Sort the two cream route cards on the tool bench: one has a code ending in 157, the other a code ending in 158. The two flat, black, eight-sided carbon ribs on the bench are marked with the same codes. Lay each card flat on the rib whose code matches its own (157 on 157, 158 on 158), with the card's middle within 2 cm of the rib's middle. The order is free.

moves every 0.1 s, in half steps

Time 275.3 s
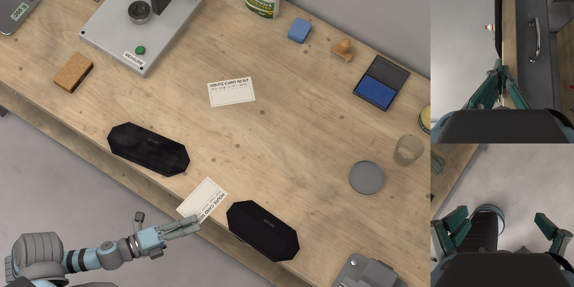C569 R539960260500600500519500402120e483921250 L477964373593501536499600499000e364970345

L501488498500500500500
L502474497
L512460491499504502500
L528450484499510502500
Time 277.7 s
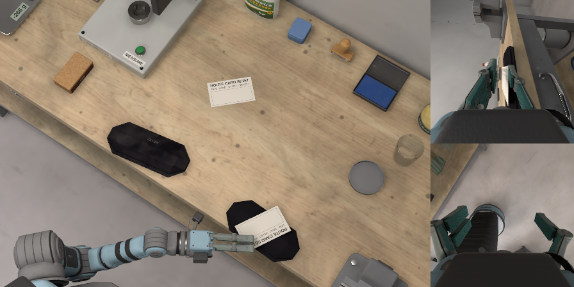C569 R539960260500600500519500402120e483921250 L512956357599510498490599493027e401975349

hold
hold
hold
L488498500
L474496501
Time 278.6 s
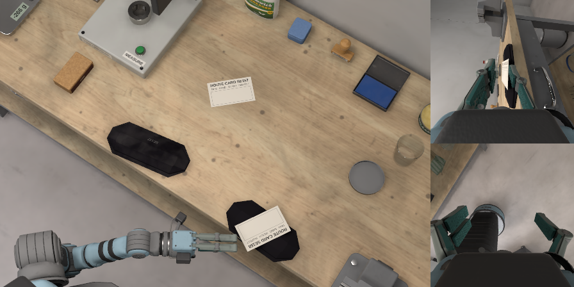C569 R539960260500600500519500402120e483921250 L501954356599511500489599490027e391975350

L471468520479484499500
L475470546472476497500
L482476561468472495500
L488482570467472496500
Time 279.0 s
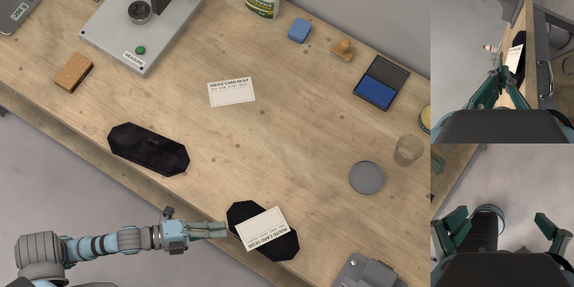C569 R539960260500600500519500402120e483921250 L496948366599510514495595468000e388974356

L492488575469470497500
L493490580467468496500
L498490585464466497500
L502492590463464496500
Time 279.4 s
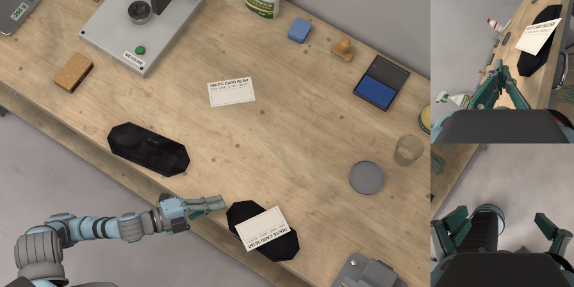C569 R539960260500600500519500402120e483921250 L495946384594515532506583444000e389970370

L498494599462462498500
L495494605460462497500
L498494611458460496500
L503496611458460496500
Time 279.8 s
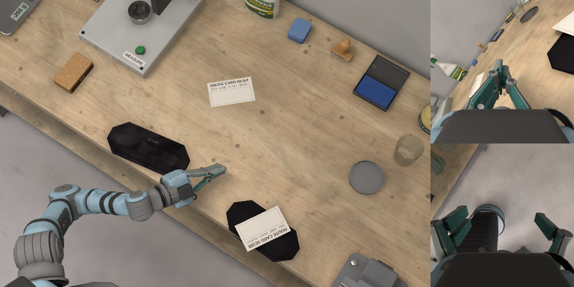C569 R539960260500600500519500402120e483921250 L494946407583525549525562426000e394960386

L506500609460462497500
L506502606459464498500
L504502605460464497500
L503502603462464498500
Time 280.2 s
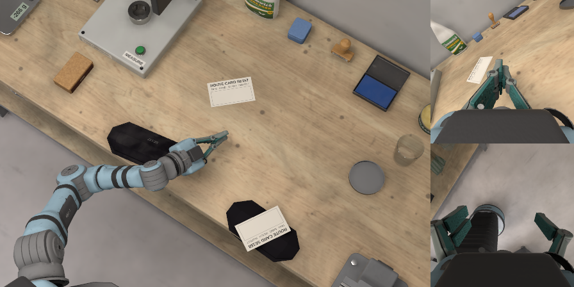C569 R539960260500600500519500402120e483921250 L496947430570541559547537420000e401949396

L505504604462464498500
L507506600463466496500
L509510597467468496500
L511514598467470496500
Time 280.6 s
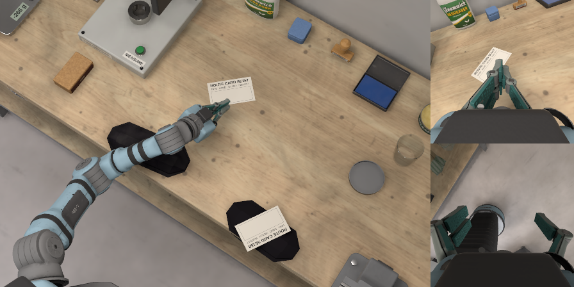C569 R539960260500600500519500402120e483922250 L498949452556556561566514426000e413942399

L514514585473474498500
L517512576478478498500
L518514563483484497500
L517516553489486498500
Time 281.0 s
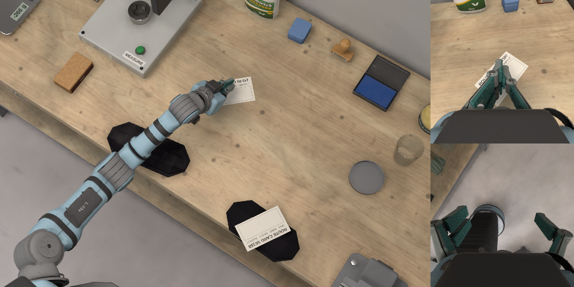C569 R539960260500600500519500402120e483922250 L502953468549566557575501434000e429931398

L512516538496490500500
L510512522498496499500
L505506510
hold
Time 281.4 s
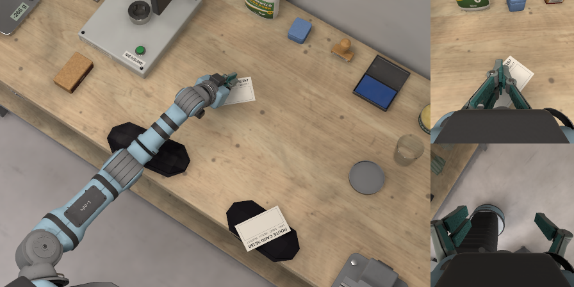C569 R539960260500600500519500402120e483921250 L504955472547567557577499436000e435922397

hold
L501510503
L502518504
L503520502
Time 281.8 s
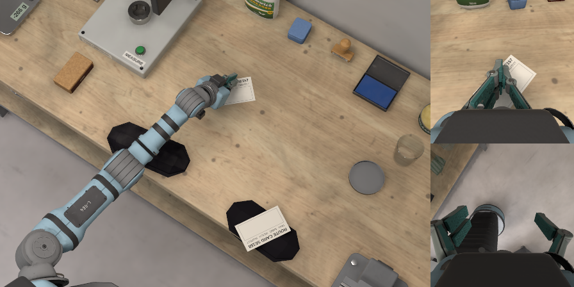C569 R539960260500600500519500402120e483921250 L504958473547567557577500437000e436922397

L500518500
L499510495
L498512485
L498512464495500504500
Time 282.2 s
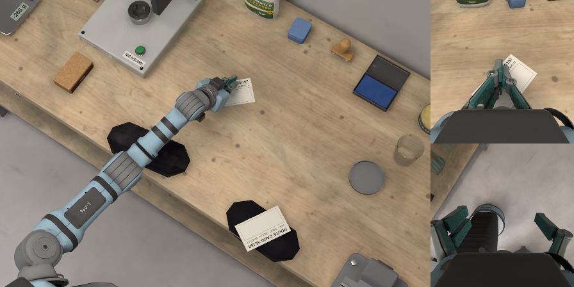C569 R539960260500600500519500402120e483921250 L504958471547566558578500437000e435925396

L499514443492500505500
L501514433491500506500
L502514431490500505500
L500516430490502505500
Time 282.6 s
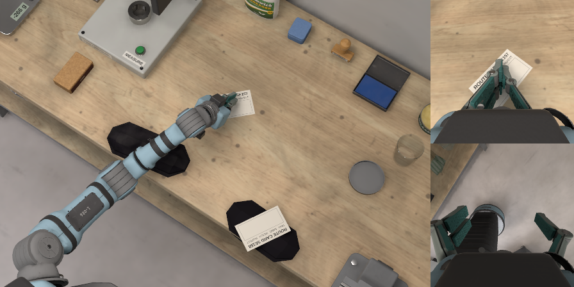C569 R539960260500600500519500402120e483921250 L503958457545569556578500437000e431935394

L498514431490502505500
L498514431490500505500
L501514433490500505500
L501512433489502507500
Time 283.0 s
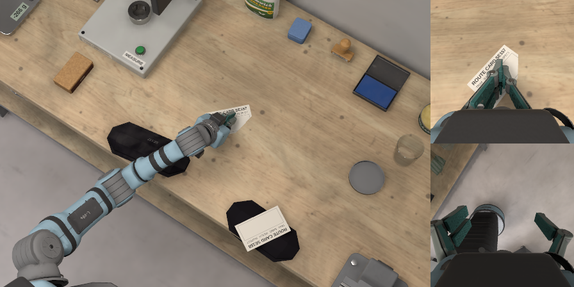C569 R539960260500600500519500402120e483921250 L503958442543572554578500437000e429942391

L504512432489502507500
L504512432489500507500
L503512429489500507500
L500516430489502507500
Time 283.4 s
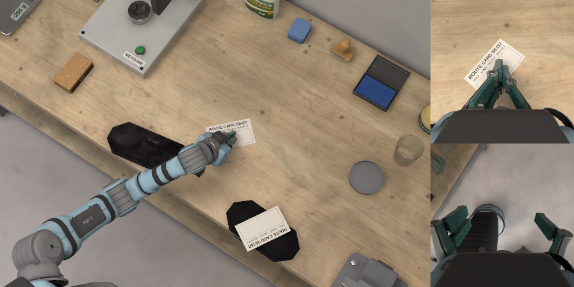C569 R539960260500600500519500402120e483921250 L503958428541576550578500437000e431946386

L500518430491500506500
L499518441491500506500
L499514455
L502514473
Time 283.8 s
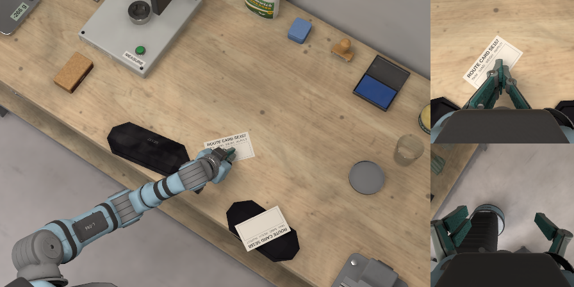C569 R539960260500600500519500402120e483921250 L502959417539578549578500437000e434949380

L503512490
L502502497
L502492497495500501500
L503484499
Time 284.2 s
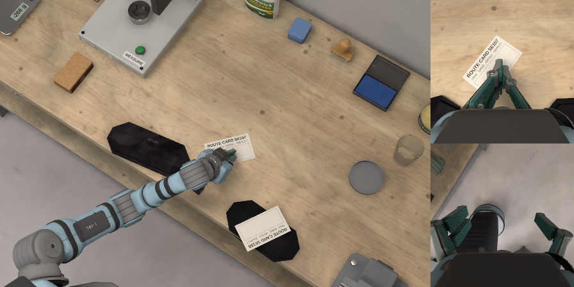C569 R539960260500600500519500402120e483921250 L503958416538580547578500437000e435949379

L502480501
L499486502
hold
hold
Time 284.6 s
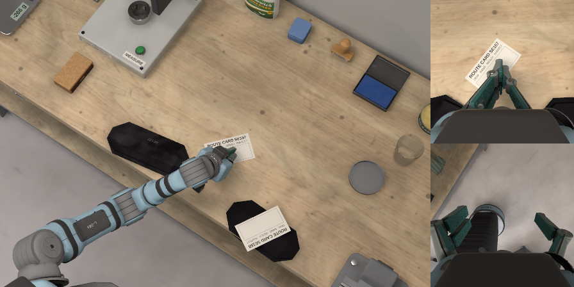C569 R539960260500600500519500402120e483921250 L503955417538580547578499437000e436947380

hold
L511498513500506500500
L521496527500512500500
L531498542500518500500
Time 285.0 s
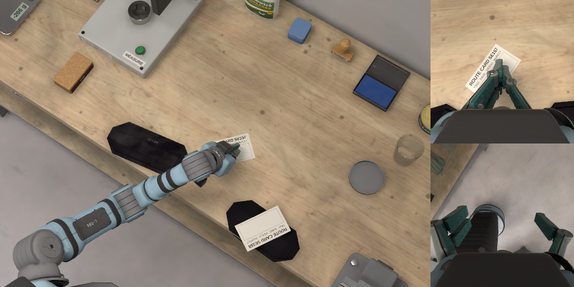C569 R539960260500600500519500402120e483921250 L506955421540580544574500433000e436945382

L534500551501520498500
L530504544501518498500
L521510531501512498500
L511516513502506497500
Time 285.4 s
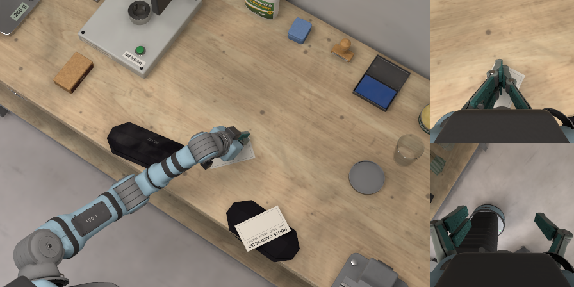C569 R539960260500600500519500402120e483921250 L512957429545581539566500425000e438939386

L502520504
L498514492501504498500
L497510482500506500500
L492512460500512500500
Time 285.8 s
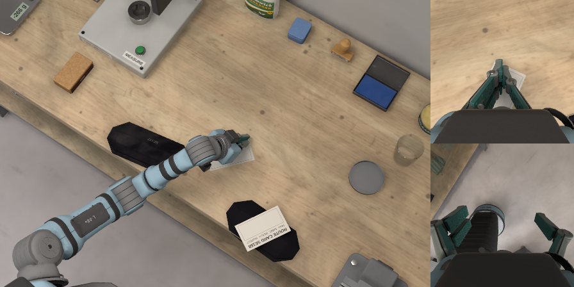C569 R539960260500600500519500402120e483921250 L511959427548579539563500422000e436941386

L487514436499520502500
L483514424496522502500
L480512425496522502500
L474512431496524502500
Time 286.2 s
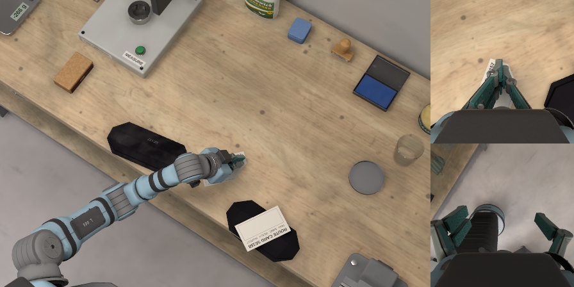C569 R539960260500600500519500402120e483921250 L506959411553579531550501413000e430948384

L467510435496524502500
L457510444496524502500
L450510451495524504500
L444508454494524506500
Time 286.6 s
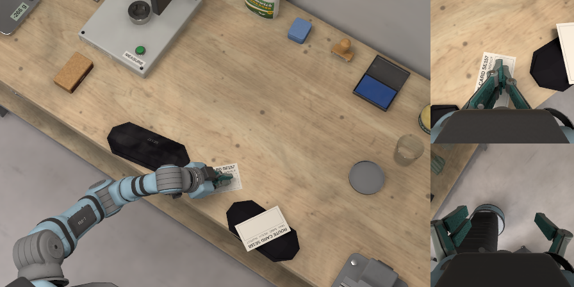C569 R539960260500600500519500402120e483921250 L497959399558579522535501406000e420952387

L444508457495522504500
L453508462496518502500
L467510473497514505500
L483510485
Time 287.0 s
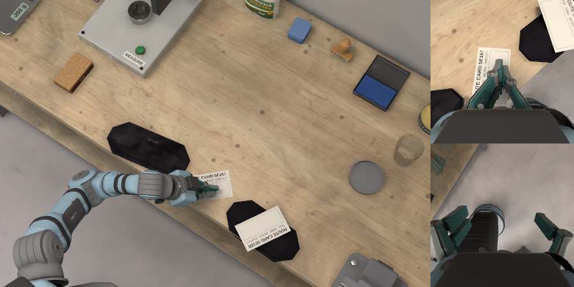C569 R539960260500600500519500402120e483921250 L488959392559579515523501403000e409951393

L494510494
L498508499496502502500
hold
hold
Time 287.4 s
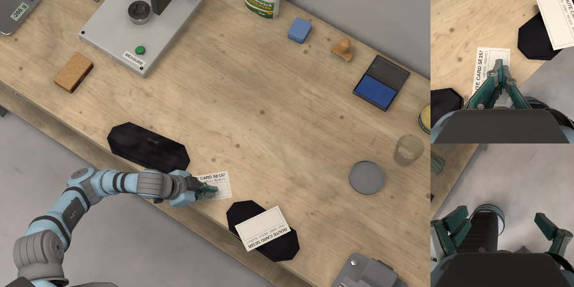C569 R539960260500600500519500402120e483921250 L488959392559579514522500403000e408950394

L499498502
L499486502
L502476501
L500476500
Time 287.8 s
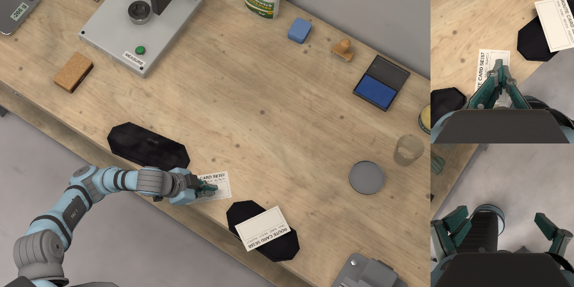C569 R539960260500600500519500402120e483921250 L488955392559580513522499403000e410948395

L500486500
hold
hold
L506506513501502498500
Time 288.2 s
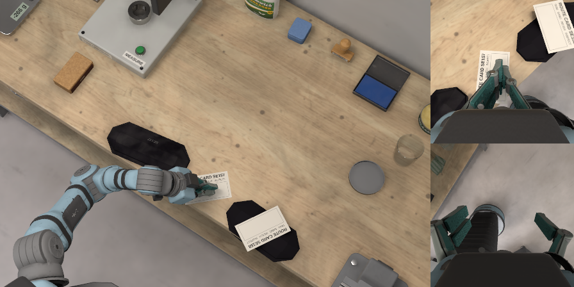C569 R539960260500600500519500402120e483921250 L488954393559580513522499402000e411948396

L511512528500504500500
L514514532500504500500
L512514526501504498500
L507518516
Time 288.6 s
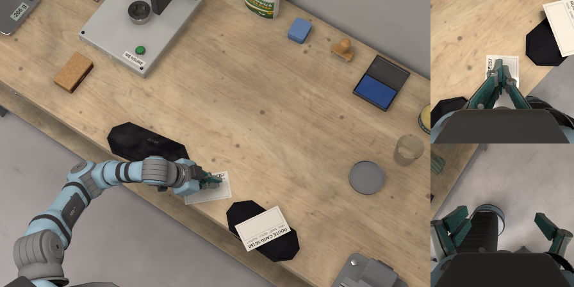C569 R539960260500600500519500402120e483921250 L490957398559580511519499402000e409946397

L501522503
L496514495
L491512492499500502500
L480512483
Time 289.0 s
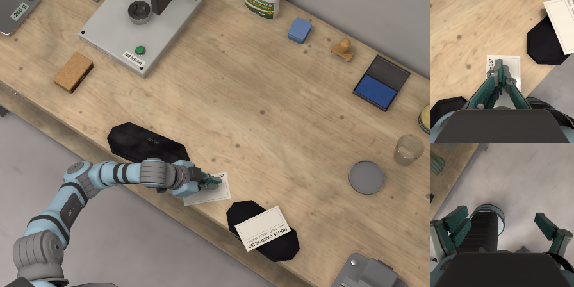C569 R539960260500600500519500402120e483921250 L489959398560579512519500402000e406946398

L470512477
L471512478
L478512482
L487512490
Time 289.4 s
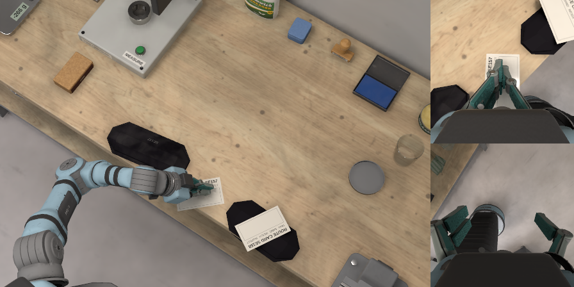C569 R539960260500600500519500402120e483921250 L484959394560579512519501402000e401945400

hold
hold
hold
L491512492
L487510487
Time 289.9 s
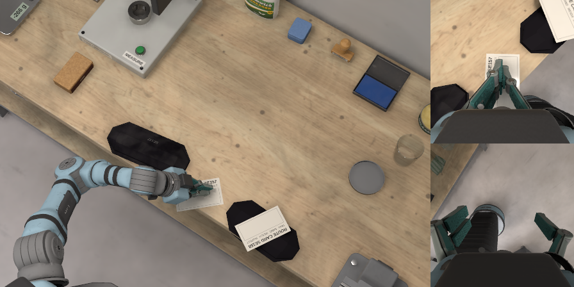C569 R539960260500600500519500402120e483921250 L484959393560579512519500402000e401944400

L487510487
L488512488
L494512491
L496508495
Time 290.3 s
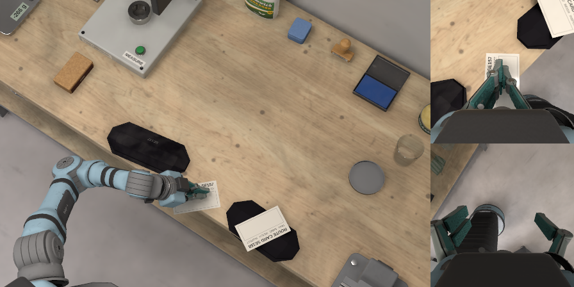C569 R539960260500600500519500402120e483921250 L482959391560579512519501402000e399944401

L499494497
L503478502499500502526
L510468515505494496500
L513472533514486488500
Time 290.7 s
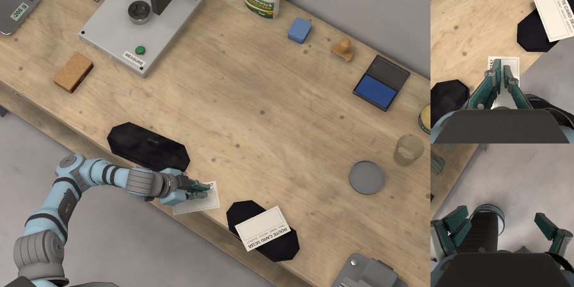C569 R539960260500600500519500402120e483921250 L483955393560579514521501402012e402943401

L513488555527480479500
L510504572539476474500
L500506573546476474500
L488498563551480475500
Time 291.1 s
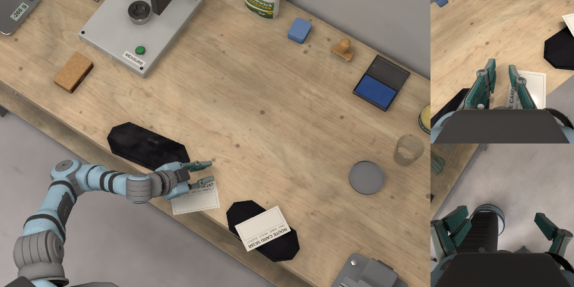C569 R539960260500600500519500402120e483921250 L485954407568561542537521409026e396947398

L476490547554486477500
L469486532556492480500
L462486517558498486500
L457486502558502489500
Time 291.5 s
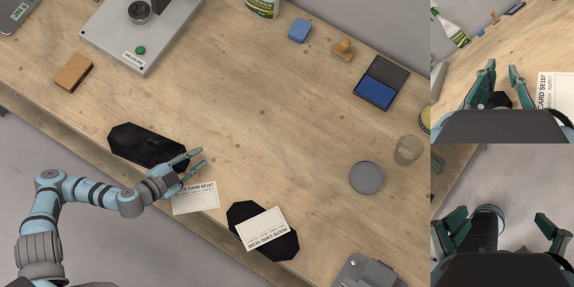C569 R539960260500600500519500402120e483921250 L479952414572529564546548426026e383952394

L454490486560506494500
L454496472558510500500
L457502460556512504500
L457506451556516508500
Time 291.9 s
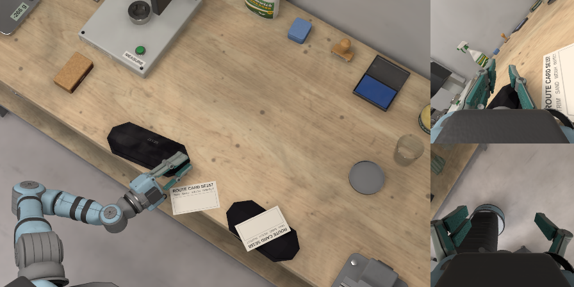C569 R539960260500600500519500402120e483921250 L469950409577501564542575449026e367954385

L461512441553520513500
L463518433550524518500
L460524427548526522500
L456530422546528525500
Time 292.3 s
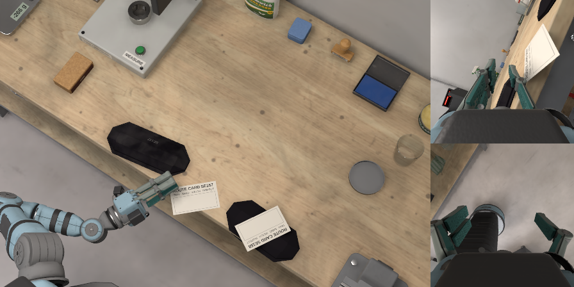C569 R539960260500600500519500402120e483921250 L461954395587490549524594475026e353951378

L453542415541530529500
L458548423533530530500
L482540449523522523500
L507528476512514514500
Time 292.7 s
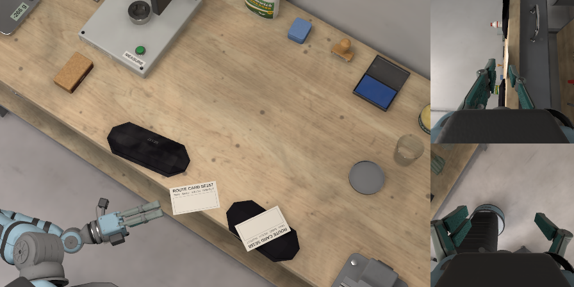C569 R539960260500600500519500402120e483921250 L453962380595499531502600498026e342945372

L514514492
L505504499501504503500
hold
hold
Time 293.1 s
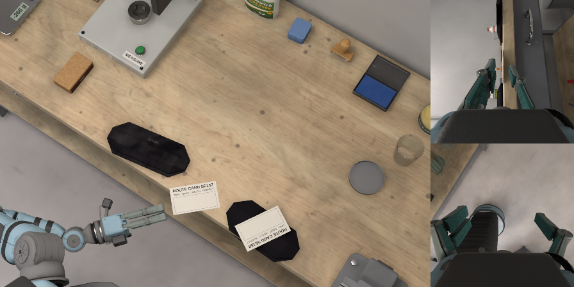C569 R539960260500600500519500402120e483921250 L455964379596501527499600500026e343945373

hold
hold
L520502505
L539502512
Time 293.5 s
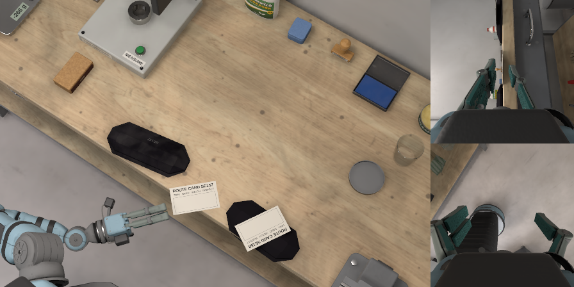C569 R539960260500600500519500402120e483921250 L457964380596501527499600500026e344947373

L539500512
L529502510499500502488
L519502507
L510500503
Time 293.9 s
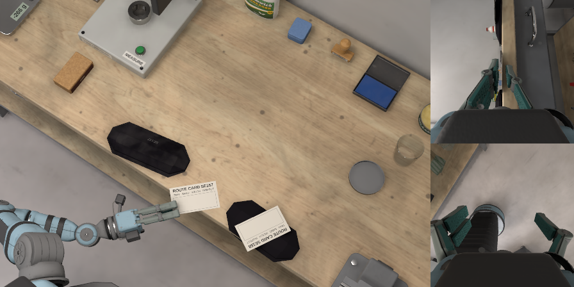C569 R539960260500600500519500402120e483921250 L464964382596501527499600499014e350951374

L503500502
hold
hold
L500500500500500500486
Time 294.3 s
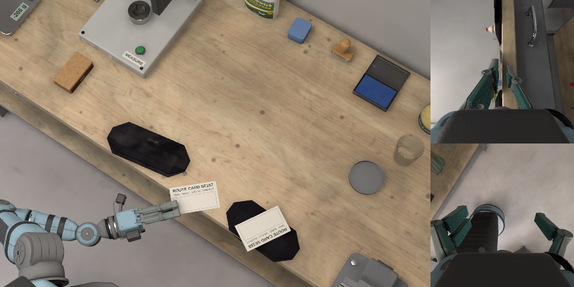C569 R539960260500600500519500402120e483921250 L464965382596502527499600499014e350952374

hold
hold
hold
hold
L498500499500500500500
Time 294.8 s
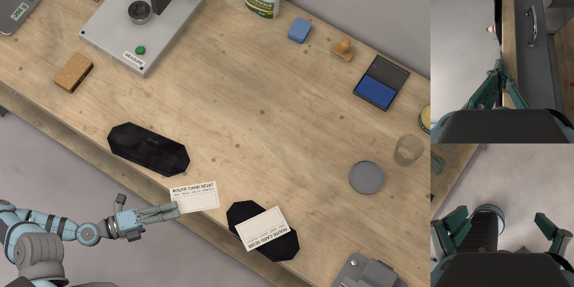C569 R539960260500600500519500402120e483921250 L464964382596501527499600499000e350952374

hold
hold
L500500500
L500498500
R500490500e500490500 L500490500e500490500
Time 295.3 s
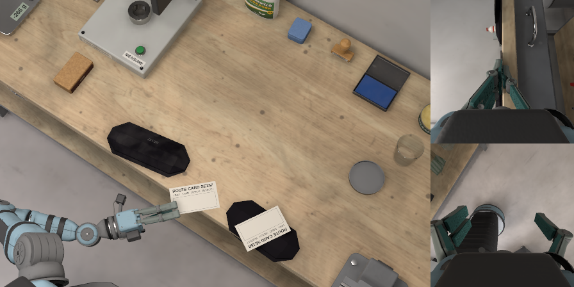C569 R539960260500600500519500402120e483921250 L464964382596501527499600499000e350952374

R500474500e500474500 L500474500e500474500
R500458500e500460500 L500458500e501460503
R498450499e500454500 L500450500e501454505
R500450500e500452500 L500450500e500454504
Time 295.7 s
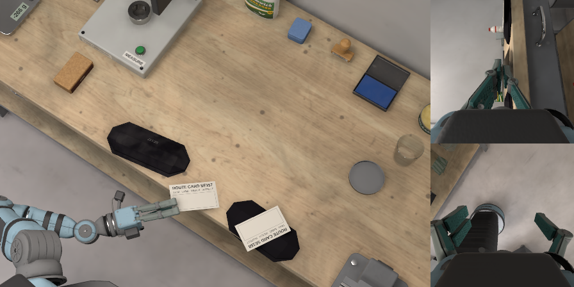C569 R539952260500600500519500402120e483914250 L464956382596501527499600499004e350944376

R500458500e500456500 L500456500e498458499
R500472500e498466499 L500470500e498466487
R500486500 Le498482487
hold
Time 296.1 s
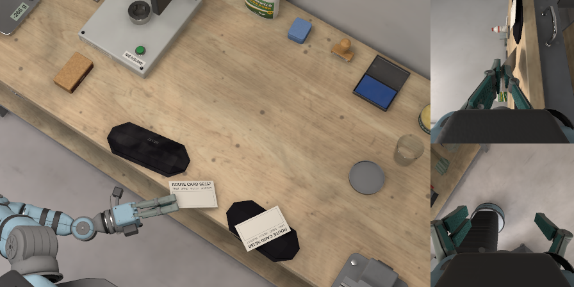C569 R539945260500600500519500402120e483906250 L464949382596501527499600499006e350937374

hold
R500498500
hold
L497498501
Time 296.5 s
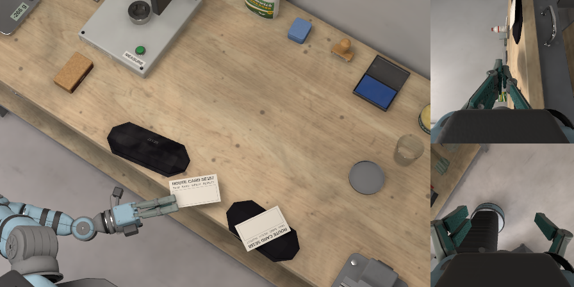C569 R539945260500600500519500402120e483906250 L464950382596501527499600499000e350937374

L489492510500494500500
L479488523499486502500
L461488544496476502500
L447492564495466504500
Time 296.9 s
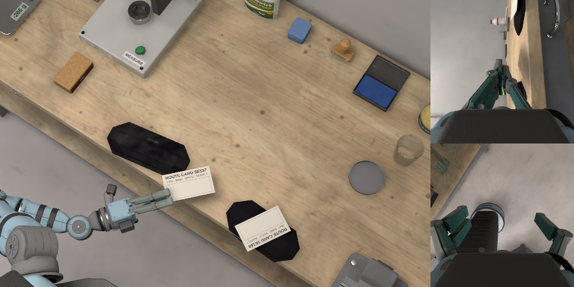C569 R539945260500600500519500402120e483906250 L459948388593504536497600497000e349931380

L441494570495460504500
L439496570496458502500
L439502570496458502500
L440508569495458504500
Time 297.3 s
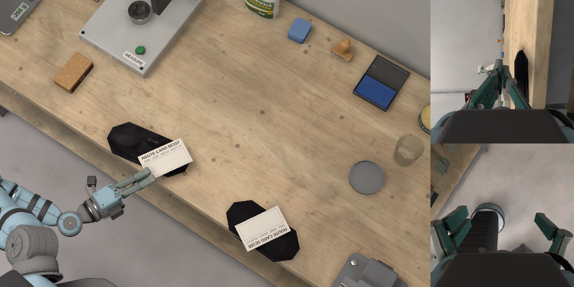C569 R539945260500600500519500402120e483906250 L446948402581509559495600492000e348920388

L450512556495466504500
L463516538498474503500
L479510520
hold
